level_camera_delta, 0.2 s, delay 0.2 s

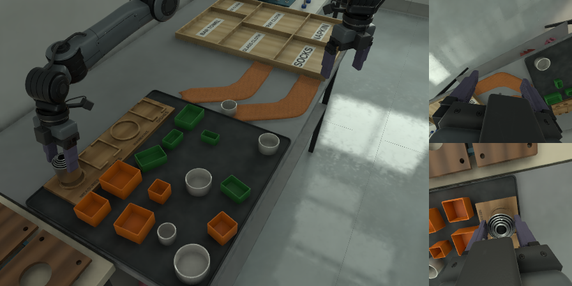R -380 647 582, -10 98 -18, -87 0 49, 59. L 344 513 798, 0 100 0, -92 0 -39, 94. Base. Camera 744, 0 71 71, 100 0 0

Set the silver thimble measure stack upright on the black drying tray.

R502512499500500500494 L500500500 B500500500
